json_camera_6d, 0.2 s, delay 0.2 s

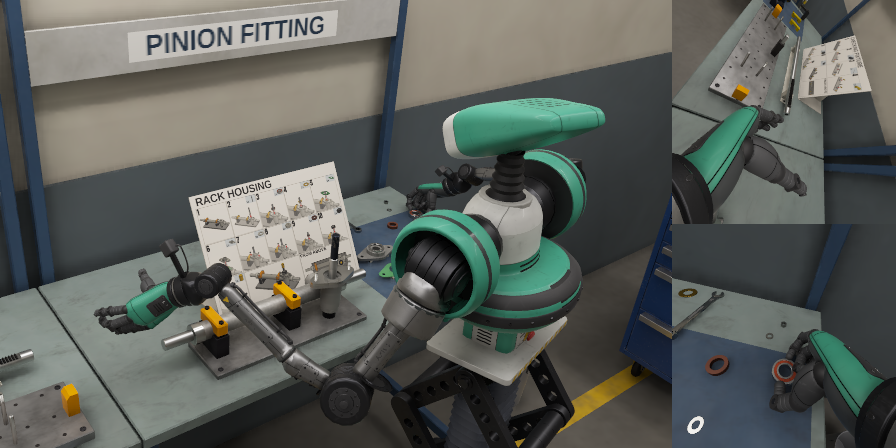R 239 -26 2301, -46 86 21, -51 -45 73, 23, tips 17 20 107, 17 73 108, 6 44 75, -10 40 67, -21 39 59. L -428 141 1510, -66 -14 74, 60 -68 41, 96, tips 15 12 123, 21 -106 124, 4 -106 125, -13 -107 122, -28 -104 102. Base. Camera 1091, 8 -87 -49
{"right": {"position": [0.239, -0.026, 2.301], "rotation": [-0.721, -0.232, -0.653, -0.514, -0.453, 0.728], "gripper": 0.023, "thumb": [0.017, 0.020, 0.107], "index": [0.017, 0.073, 0.108], "middle": [0.006, 0.044, 0.075], "ring": [-0.010, 0.040, 0.067], "little": [-0.021, 0.039, 0.059]}, "left": {"position": [-0.428, 0.141, 1.510], "rotation": [-0.452, -0.717, -0.531, 0.603, -0.684, 0.410], "gripper": 0.096, "thumb": [0.015, 0.012, 0.123], "index": [0.021, -0.106, 0.124], "middle": [0.004, -0.106, 0.125], "ring": [-0.013, -0.107, 0.122], "little": [-0.028, -0.104, 0.102]}, "base": [0.000, 0.000, 0.000]}

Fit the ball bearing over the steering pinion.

{"right": {"position": [0.238, -0.026, 2.301], "rotation": [-0.721, -0.232, -0.653, -0.514, -0.453, 0.728], "gripper": 0.008, "thumb": [0.017, 0.026, 0.105], "index": [0.018, 0.066, 0.106], "middle": [0.006, 0.044, 0.071], "ring": [-0.010, 0.040, 0.063], "little": [-0.020, 0.039, 0.056]}, "left": {"position": [-0.428, 0.141, 1.510], "rotation": [-0.452, -0.717, -0.531, 0.603, -0.684, 0.410], "gripper": 0.096, "thumb": [0.015, 0.012, 0.123], "index": [0.021, -0.106, 0.124], "middle": [0.004, -0.106, 0.125], "ring": [-0.013, -0.107, 0.122], "little": [-0.028, -0.104, 0.102]}, "base": [0.000, 0.000, 0.000]}
